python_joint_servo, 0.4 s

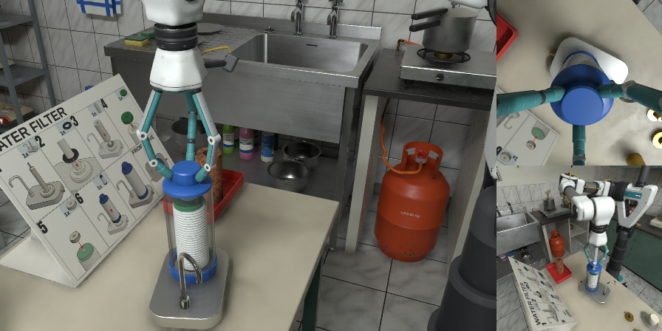R joints 101 11 -101 79 -78 83 148, 512 94 243, 0 0 -100, -15 99 0, 40, tips 0 -24 199, 25 15 199, -23 13 198. Torso joints 479. Camera 229 685 618, 25 -83 -49, -96 -29 0
arm.servo_j([1.755, 0.188, -1.767, 1.381, -1.368, 1.449, 2.580])
arm.gripper.move(0.040)
arm.move_thumb(0.000, -0.024, 0.199)
arm.move_index(0.025, 0.015, 0.199)
arm.move_middle(-0.023, 0.013, 0.198)
torso.move(0.479)

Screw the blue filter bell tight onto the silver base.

arm.servo_j([1.753, 0.192, -1.767, 1.383, -1.369, 1.447, 2.592])
arm.gripper.move(0.044)
arm.move_thumb(0.000, -0.027, 0.199)
arm.move_index(0.027, 0.017, 0.199)
arm.move_middle(-0.025, 0.014, 0.199)
